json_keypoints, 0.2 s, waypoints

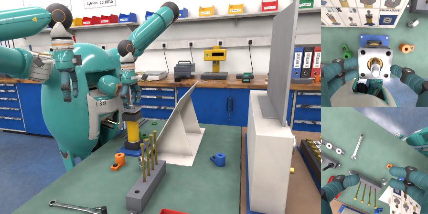R 322 -274 306, 0 0 -100, -81 59 0, 48, tips 0 -33 130, 12 32 131, -12 32 131. L 255 35 213, 4 -1 -100, 34 -94 2, 55, tips 0 36 139, 12 -36 139, -12 -36 138. Base. Camera 964 -615 457, -62 74 -26, 77 63 -4
{"right": {"points": [321.7, -273.4, 426.3, 349.0, -293.7, 306.3, 294.4, -253.7, 306.2], "thumb": [0.0, -33.0, 129.8], "index": [11.5, 31.7, 130.8], "middle": [-11.5, 31.7, 131.0]}, "left": {"points": [250.4, 36.1, 332.5, 267.6, -0.2, 213.3, 242.3, 70.8, 211.8], "thumb": [0.0, 36.4, 139.2], "index": [11.5, -36.1, 138.6], "middle": [-11.5, -36.0, 138.1]}, "base": [0.0, 0.0, 0.000]}

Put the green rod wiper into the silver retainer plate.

{"right": {"points": [321.5, -273.3, 426.6, 348.8, -293.6, 306.7, 294.3, -253.6, 306.5], "thumb": [0.0, -32.8, 129.8], "index": [11.5, 31.8, 130.8], "middle": [-11.5, 31.8, 130.9]}, "left": {"points": [261.4, 48.1, 353.5, 279.1, 10.6, 234.3, 252.9, 84.0, 232.8], "thumb": [0.0, 37.9, 138.8], "index": [11.5, -37.1, 138.6], "middle": [-11.5, -36.9, 138.1]}, "base": [-0.1, -0.2, 0.000]}
